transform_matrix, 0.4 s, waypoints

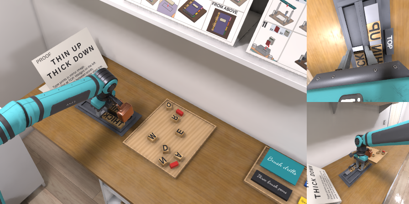R 676 -41 47, 2 21 -98, 100 -8 0, 41. Base. Camera 13 -717 1137, 57 34 -75, 52 -85 1
matrix: 0.074 0.997 0.017 0.676 0.975 -0.076 0.210 -0.041 0.211 0.001 -0.978 0.047; gripper: 0.041
base: 0.000 0.000 0.000

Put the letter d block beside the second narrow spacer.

matrix: -0.035 0.999 -0.007 0.672 0.983 0.036 0.182 -0.105 0.182 0.000 -0.983 0.075; gripper: 0.046
